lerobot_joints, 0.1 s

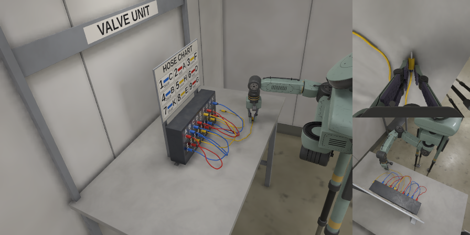R joints 97 104 -83 106 102 -92 81, 580 -335 20, 1 -5 -100, -95 -32 1, 13. Torso joints 589. Base. Camera 267 990 934, 46 -70 -54, -87 -48 -11
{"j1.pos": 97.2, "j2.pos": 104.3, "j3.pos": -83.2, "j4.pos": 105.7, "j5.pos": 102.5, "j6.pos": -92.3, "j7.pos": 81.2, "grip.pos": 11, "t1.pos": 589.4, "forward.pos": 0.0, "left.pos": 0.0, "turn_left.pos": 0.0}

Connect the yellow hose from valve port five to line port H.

{"j1.pos": 97.0, "j2.pos": 105.0, "j3.pos": -82.0, "j4.pos": 105.1, "j5.pos": 103.4, "j6.pos": -93.3, "j7.pos": 80.6, "grip.pos": 0, "t1.pos": 589.5, "forward.pos": 0.0, "left.pos": 0.0, "turn_left.pos": 0.0}
